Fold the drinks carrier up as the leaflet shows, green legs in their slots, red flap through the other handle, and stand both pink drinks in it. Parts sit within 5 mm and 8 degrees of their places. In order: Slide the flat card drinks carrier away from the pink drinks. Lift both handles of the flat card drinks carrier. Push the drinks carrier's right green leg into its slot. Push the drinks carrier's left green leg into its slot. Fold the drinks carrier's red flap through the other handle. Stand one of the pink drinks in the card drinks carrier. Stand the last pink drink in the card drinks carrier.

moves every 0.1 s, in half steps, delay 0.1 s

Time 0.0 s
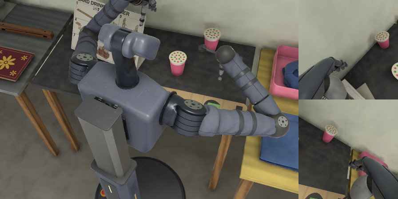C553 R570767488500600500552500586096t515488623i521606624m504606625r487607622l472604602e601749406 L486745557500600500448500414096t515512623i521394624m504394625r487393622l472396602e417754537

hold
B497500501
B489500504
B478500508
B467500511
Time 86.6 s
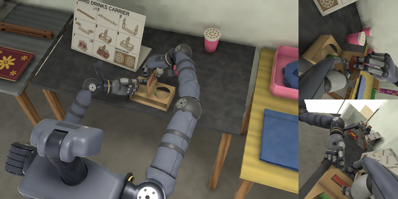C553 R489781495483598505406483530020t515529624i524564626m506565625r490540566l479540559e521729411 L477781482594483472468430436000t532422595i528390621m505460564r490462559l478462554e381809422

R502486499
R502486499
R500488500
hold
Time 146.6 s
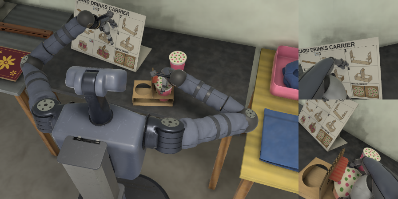C553 R501795494470595506506496600073t515503624i524589626m506592626r490543556l478542551e579763420 L443763548534594498495500400096t515512623i524394624m506394625r490460566l478461560e359752492

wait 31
Rt502522500i499490500
hold
hold
hold
hold
hold
hold
hold
hold
hold
hold
hold
hold
hold
hold
Rt500523499m500487499
hold
hold
hold
hold
hold
hold
hold
hold
hold
hold
hold
hold
hold
Rt500511500i499495500m500493500
Rt499500500i500499500m500499500
Rt500499500i500501500m500501500
Rt500498500i500503500m500503500
R502500498t500497500i500504500m500504500
Rt500493500i500509500m500508500r500499502l500499501
Rt500488499i500513499m500511500r500497503l500498504
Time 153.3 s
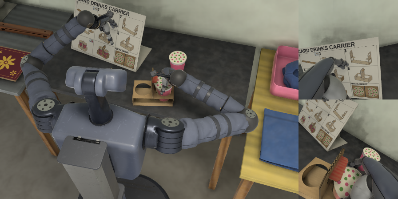C553 R501795494470595506506496600081t515499624i524593626m506596626r490542556l478542551e579763420 L443763548534594498495500400096t515512623i524394624m506394625r490460566l478461560e359752492

Rr500498506l500499503
Rr500499504l501499506
Rr500500503
Rr500500502l501499504
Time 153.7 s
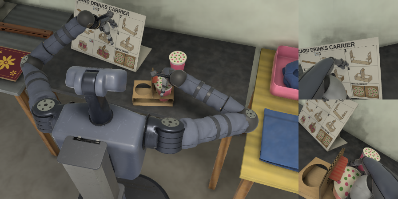C553 R501795494470595506506496600096t515488623i524606624m506606626r490540562l478540557e579763420 L443763548534594498495500400096t515512623i524394624m506394625r490460566l478461560e359752492

Rr500500502
Rr500500502
Rr500500502
Rr500500502
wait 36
R500498500
hold
hold
hold
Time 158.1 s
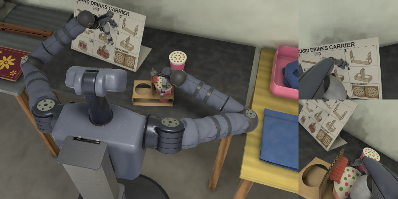C553 R501795494470595506506496600096t515488623i524606624m506606626r490540566l479539559e579763420 L443763548534594498495500400096t515512623i524394624m506394625r490460566l478461560e359752492

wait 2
R504480499 L533506477500510502500
R510460499 L569514456500518502500
R514444496 L584516446500522502500
R518438496 L584516446502522502500
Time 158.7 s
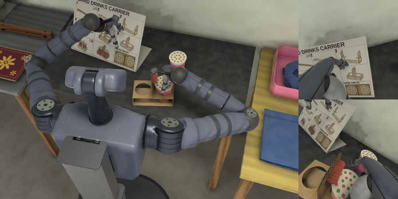C553 R502789494470595506506496600096t515488623i524606624m506606626r490540566l479539559e580761420 L452765542533594495487500401096t515512623i524394624m506394625r490460566l478461560e363753493

R526430498500502500500 L582516449502522502500
R538430501498508500500 L582516450500522502500
R563442504498514502500e516462468 L581518457501522504500e554500515
R586458507499520504500e517466449 L582520465503522504500
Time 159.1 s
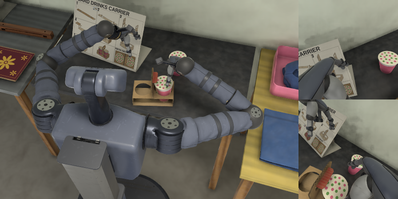C553 R509774494470595507510496599096t515488623i524606624m506606626r490540566l479539559e582754418 L470768530530595491470500405096t515512623i524394624m506394625r490460566l478461560e374755497

R598468509497526505500 L587518484502522502500
R600474511497528505500 L589518504500522502500
R600478511499526504500 L590520520500522502500
R596478507498524502500 L591518528502522502500
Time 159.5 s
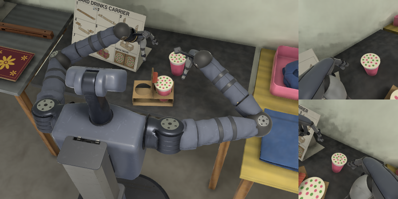C553 R530767496468594511529499596096t515488623i524606624m506606626r490540566l479539559e585749407 L489773528525596487454500411096t515512623i524394624m506394625r490460566l478461560e388755499

R559486502498516502500 L593518528502522502500
R518494500 L593518528502522500500
L591518530502522500500
R498500502 L585516529502520502500e592472481
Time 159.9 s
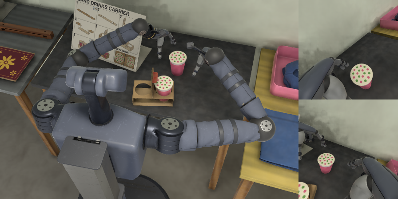C553 R541765496468594513538500592096t515488623i524606624m506606626r490540566l479539559e586747401 L509777534521596484439500420096t515512623i524394624m506394625r490460566l478461560e408754498

L553508517e555476487
L517500506502502498500
hold
hold
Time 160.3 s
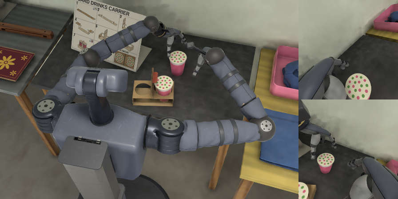C553 R541765496468594513538500593096t515488623i524606624m506606626r490540566l479539559e586747401 L519779537519597483434500425096t515512623i524394624m506394625r490460566l478461560e421750496

hold
hold
L502500502
R500500500
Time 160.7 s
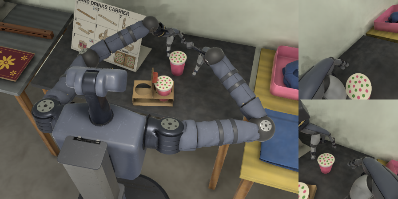C553 R541765497468594513538500593096t515488623i524606624m506606626r490540566l479539559e586747401 L519779537520597483434500425096t515512623i524394624m506394625r490460566l478461560e421750496

R500500500
hold
hold
hold
hold
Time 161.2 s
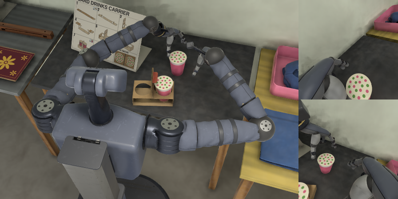C553 R541765497468594513538500593096t515488623i524606624m506606626r490540566l479539559e586747401 L519779537520597483434500425096t515512623i524394624m506394625r490460566l478461560e421750496

hold
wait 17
L504522497e496500501
L505542495e498504502
L505548495e494504501
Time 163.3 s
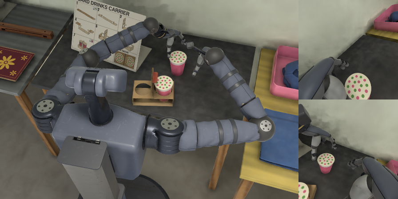C553 R541765497468594513538500593096t515488623i524606624m506606626r490540566l479539559e586747401 L519782537520597483434500425096t515512623i524394624m506394625r490460566l478461560e421750496

L505544493e496500503
L505538495e498500500
L503536495e502498502
L503534494e502496502
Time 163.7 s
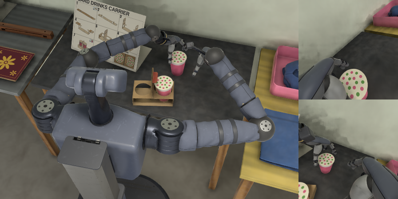C553 R541765497468594513538500593096t515488623i524606624m506606626r490540566l479539559e586747401 L521791536520597483434500425096t515512623i524394624m506394625r490460566l478461560e420751496

L503530495e504494501
L502518498e500498500
L500506498e502500502
hold
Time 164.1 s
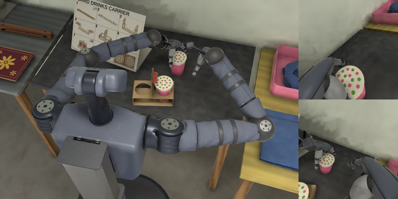C553 R541765497468594513538500593096t515488623i524606624m506606626r490540566l479539559e586747401 L521797535520597483434500425096t515512623i524394624m506394625r490460566l478461560e420750496

hold
hold
L500500500
hold
L498500500
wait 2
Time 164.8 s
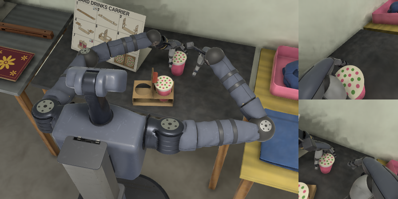C553 R541765497468594513538500593096t515488623i524606624m506606626r490540566l479539559e586747401 L521797535520597483434500425096t515512623i524394624m506394625r490460566l478461560e420750496

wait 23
Lt500489502i499510502m500505500
hold
Li500508501m500505500
Lt500495500i500504500m500505500
Lt500497500i500498500m500505500
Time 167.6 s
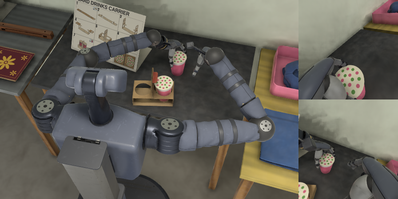C553 R541765497468594513538500593096t515488623i524606624m506606626r490540566l479539559e586747401 L521797535520597483434500425086t515502625i523403626m506398625r490460566l478461560e420750496

Lt500496500m500505500
Lt499495500i500498500m500505500
Lt499500500m500505500
Li500499500m500505500
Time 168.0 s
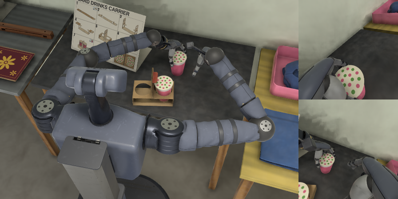C553 R541765497468594513538500593096t515488623i524606624m506606626r490540566l479539559e586747401 L521797535520597483434500425081t515498625i524401626m506405625r490460566l478461560e420750496

Lt500497500i500501500m500501500
Lt500488500i500505501m500505500r500500499l501500498
L500492498t501479500i500510502m500509500r500500497
L500468500t501477499i499510501m500512499l501500497
L502440502t501477499i499511501m500513499r500500497
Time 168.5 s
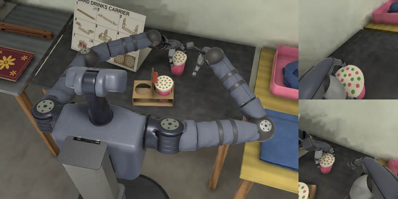C553 R541765497468594513538500593096t515488623i524606624m506606626r490540566l479539559e586747401 L521796535520597483434500425077t515496624i524403626m506406625r490460564l479461558e420750496

L500416500i499510501r500500497l501500497
Re500502500 L498410498i500508501e504446499
Re500496498 L498408500r500500497l500500498e504432497
L494412503l500500498e504438497
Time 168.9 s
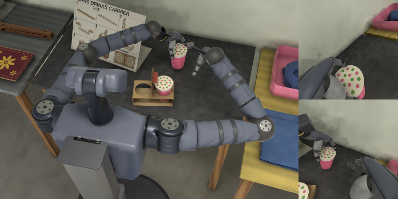C553 R541765497468594513538500593096t515488623i524606624m506606626r490540566l479539559e586747401 L521781535520597483434500425075t515496625i524406626m506407625r490460561l479461555e420741496

L486420498500498500500t502477499r500499497l500500498e490458499
L471436494500494500500e475474505
L446460489500488500500l500499498e439482512
L425482486500482498500e418484517
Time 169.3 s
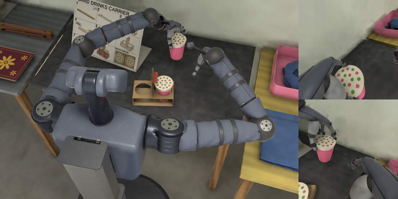C553 R541765497468594513538500593096t515488623i524606624m506606626r490540566l479539559e586746401 L518765535520597483436500424075t515496625i524406626m506407625r490459558l479461553e418732497

L413492486498480498500r499499499
L411498486498480498500
L413500484498480498500i499507501r500499499l500499499
L415500483498480498500
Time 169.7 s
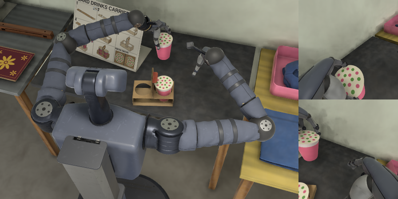C553 R541765497468594513538500593096t515488623i524606624m506606626r490540566l479539559e586746401 L501763532524596486447501415075t515496625i524406626m506407625r490459557l479460551e398729500

L413500484498478498500e418494493
L411498484498478498500r499499499l500499500e416492487
L411498482500480498500e417496483
L418502477500480500500e427500482
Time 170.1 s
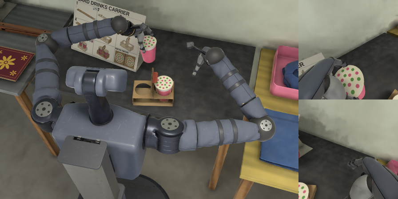C553 R541765497468594513538500593096t515488623i524606624m506606626r490540566l479539559e586746401 L482763529528595489462501407075t515496625i524406626m506407625r490458556l478459551e380729498

L439510466498482500500e447502485
L465518452498484498500e470502490
L495528436498484498500e500504500
L516532425498484500500e525502509
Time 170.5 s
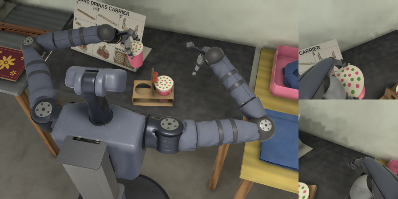C553 R541765497468594513538500593096t515488623i524606624m506606626r490540566l479539559e586746401 L469765521531595493476501403075t515496625i524406626m506407625r489457556l478458551e367729495

L523534420498486500500e542502512
L523534420500486500500e546502514
L521534420500486500500e556506515
L519530431498488498500e556504511
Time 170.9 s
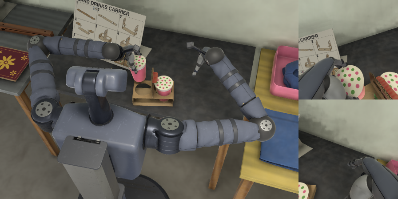C553 R541765497468594513538500593096t515488623i524606624m506606626r490540566l479539559e586746401 L473773505532595496487501401075t515496625i524406626m506407625r489457556l478458551e374730497

L511514462498492498500e533502506
L503502490e512498500
Le502500500
hold
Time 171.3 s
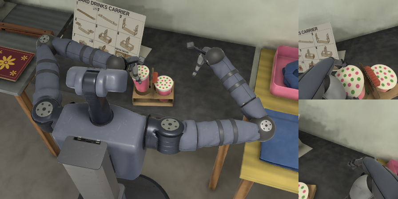C553 R541765497468594513538500593096t515488623i524606624m506606626r490540566l479539559e586747401 L475777495533594498494500400075t515496625i524406626m506407625r489457556l478458551e382731499

hold
L502514498
L504530497
L504540497498502502500
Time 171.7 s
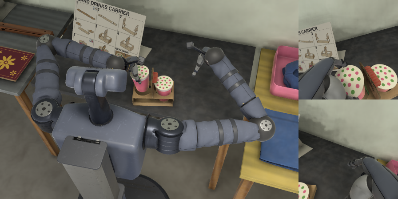C553 R541765497468594513538500593096t515488623i524606624m506606626r490540566l479539559e586746401 L475779495533594498494500400075t515496625i524406626m506407625r489457556l478458551e382732499

L504542497
L504542497500500502500
L504538497501500504500e514514502
L504532497501500506500e516508502
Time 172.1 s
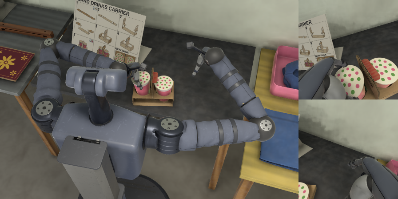C553 R541765497468594513538500593096t515488623i524606624m506606626r490540566l479539559e586746401 L476788495531595497493499400075t515496625i524406626m506407625r489457556l478458551e384738500

L502524500e514508500
L500518500501500504500
L500512498
L500506498
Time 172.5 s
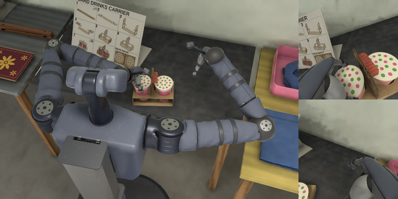C553 R541765497468594513538500593096t515488623i524606624m506606626r490540566l479539559e586746401 L477795495528596497493499400075t515496625i524406626m506407625r489457556l478458551e387740500

hold
hold
L500500500t501483500i499506501m501509500
Lt500494500i500502500m500503500
L500498498t500501500i500499500m500499500
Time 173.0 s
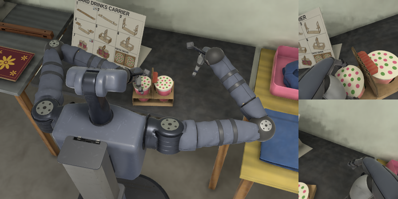C553 R541765497468594513538500593096t515488623i524606624m506606626r490540566l479539559e586746401 L477796495527596497493499400075t515496625i524405626m506407625r489457556l478458551e387740500

Lt500502500i500498500m500498500
Lt500503500m500497500
Lt500504500i500498501m500496500
Lt500513499i500493499m500489500r500500503l501502504
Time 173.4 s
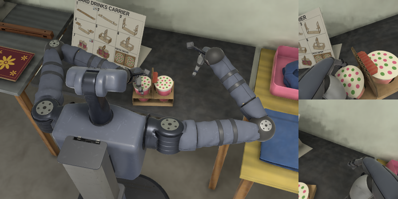C553 R541765497468594513538500593096t515488623i524606624m506606626r490540566l479539559e586746401 L477796495527596497493499400082t515500624i524402626m506404625r489457556l478458551e387740500

L498500500i500492498r500501504l500501503
Li499494498r501502507l501502506
Li499495498m501498500r500500504l500501503
Li500498499r500499504l500500503
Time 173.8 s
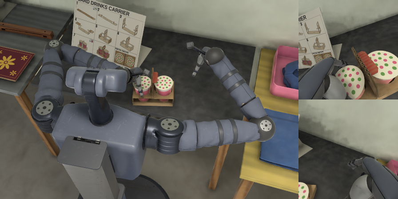C553 R541765497468594513538500593096t515488623i524606624m506606626r490540566l479539559e586746401 L477796495527596497493499400096t515511623i524395625m506394626r490459560l478460554e387740500

Lr500500502l500500502
Li501500500r500500502
hold
Li500498499r500501501l501500501
Li500497499r500501501
Ll501500501
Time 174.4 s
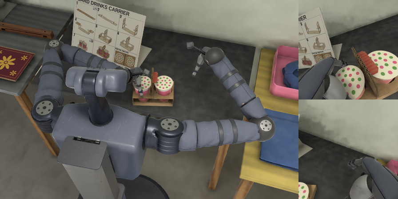C553 R541765497468594513538500593096t515488623i524606624m506606626r490540566l479539559e586746401 L477796495527596497493499400096t515512623i524396625m507393626r490459565l478461559e387740500

Li500496499r500501501
Li500499500
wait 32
L500498500
hold
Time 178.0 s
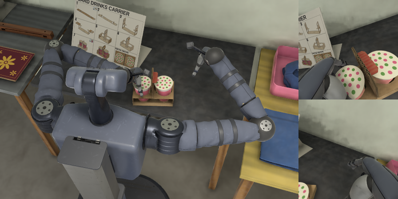C553 R541765497468594513538500593096t515488623i524606624m506606626r490540566l479539559e586746401 L477796495527596497493499400096t515512623i524394624m507393626r490460566l479461559e387740500

hold
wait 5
L494478499
L490456499
L488442502
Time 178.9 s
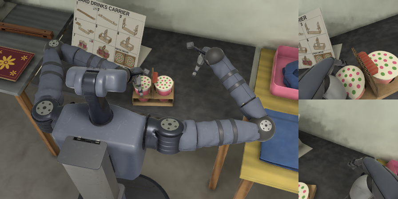C553 R541765497468594513538500593096t515488623i524606624m506606626r490540566l479539559e586746401 L477794495527596497493499400096t515512623i524394624m507393626r490460566l479461559e386739500

L484434504e479460495
L475428511e468454490
L466428519500498498500e454458486
L446442534499498496500
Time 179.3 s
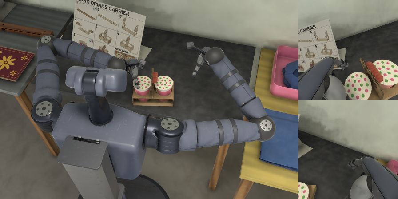C553 R541765497468594513538500593096t515488623i524606624m506606626r490540566l479539559e586746401 L473780496527596497493499400096t515512623i524394624m507393626r490460566l479461559e381731499

L426458548499498496500
L415470558499498496500
L414474562501498494500
L415474560501498494500e406508450
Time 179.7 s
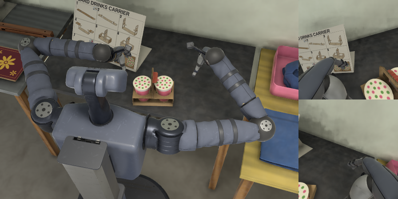C553 R541765497468594513538500593096t515488623i524606624m506606626r490540566l479539559e586746401 L458769506530595498495499400096t515512623i524394624m507393626r490460566l479461559e362729493

L423474555501498496500e419502451
L452482533e454504470
L484494512500500498500e482504488
hold
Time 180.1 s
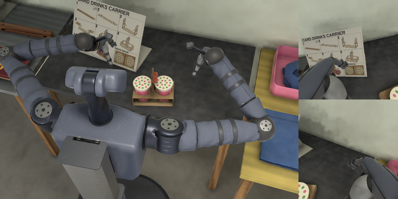C553 R541765496468594513538500593096t515488623i524606624m506606626r490540566l479539559e586746401 L443764517534594499496500400096t515512623i524394624m507393626r490460566l479461559e346731484

hold
hold
L500500498
hold
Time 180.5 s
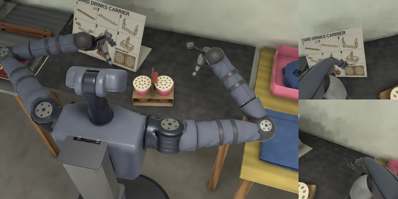C553 R541765497468594513538500593096t515488623i524606624m506606626r490540566l479539559e586746401 L443764517534594498496500400096t515512623i524394624m507393626r490460566l479461559e345731483

hold
L500500498
L500500498
hold
hold
